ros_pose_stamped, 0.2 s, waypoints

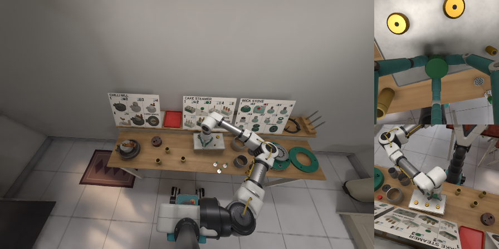R 492 -119 120, -3 -3 -100, -67 -74 4, 29, tips 0 -21 198, 18 10 199, -18 10 198. Base. Camera 72 -3 1078, 54 3 -84, 5 -100 0
pose: {position: {x: 0.4917, y: -0.1193, z: 0.1200}, orientation: {x: 0.933, y: -0.358, z: -0.011, w: 0.018}}
gripper: {position: 0.0288}
thumb: {thumb_x: 0.0000, thumb_y: -0.0206, thumb_z: 0.1982}
index: {index_x: 0.0179, index_y: 0.0102, index_z: 0.1986}
middle: {middle_x: -0.0185, middle_y: 0.0102, middle_z: 0.1982}
base: {forward: 0.0000, left: 0.0000, turn_left: 0.000}

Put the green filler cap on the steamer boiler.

pose: {position: {x: 0.4902, y: -0.1204, z: 0.1189}, orientation: {x: 0.887, y: -0.461, z: -0.016, w: 0.022}}
gripper: {position: 0.0140}
thumb: {thumb_x: -0.0010, thumb_y: 0.0018, thumb_z: 0.1911}
index: {index_x: -0.0178, index_y: -0.0048, index_z: 0.1826}
middle: {middle_x: 0.0187, middle_y: -0.0113, middle_z: 0.1784}
base: {forward: 0.0000, left: 0.0002, turn_left: 0.000}
